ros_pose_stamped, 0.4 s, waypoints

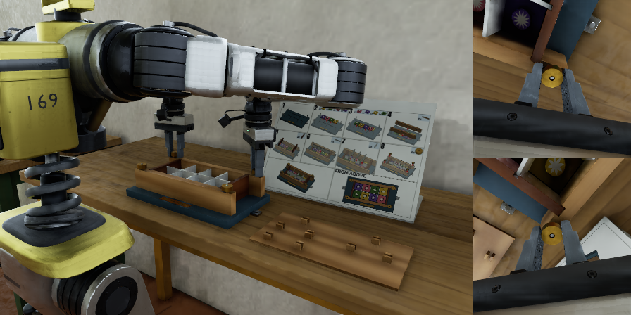R 428 -147 930, 0 0 -100, 65 76 0, 25. L 425 145 930, 0 0 -100, -16 99 0, 26. Base. Camera -335 -616 1233, 78 55 -29, 57 -82 0
right_pose: {position: {x: 0.4280, y: -0.1466, z: 0.9297}, orientation: {x: -0.345, y: -0.939, z: 0.000, w: 0.001}}
right_gripper: {position: 0.0249}
left_pose: {position: {x: 0.4255, y: 0.1453, z: 0.9297}, orientation: {x: 0.081, y: -0.997, z: 0.000, w: 0.001}}
left_gripper: {position: 0.0257}
base: {forward: 0.0000, left: 0.0000, turn_left: 0.000}

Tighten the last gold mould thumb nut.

right_pose: {position: {x: 0.4281, y: -0.1470, z: 0.9298}, orientation: {x: -0.723, y: -0.691, z: -0.001, w: 0.001}}
right_gripper: {position: 0.0000}
left_pose: {position: {x: 0.4259, y: 0.1450, z: 0.9300}, orientation: {x: -0.365, y: -0.931, z: 0.000, w: 0.001}}
left_gripper: {position: 0.0003}
